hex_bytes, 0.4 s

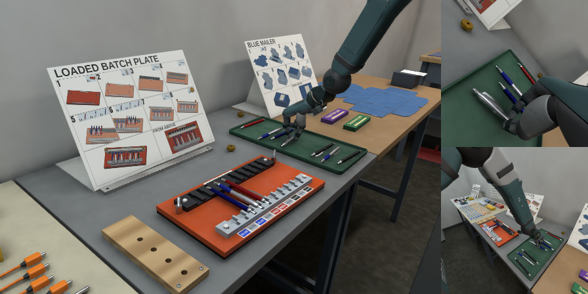R 254 439 1046, 8 99 10, -76 0 65, 0, tips 15 37 124, 17 57 126, 6 44 68. Base. Camera 460, 2 42 91, 100 -5 0

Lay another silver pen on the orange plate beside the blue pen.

7EC7FD746800800800FFF8008008008008008008018107CC800800800
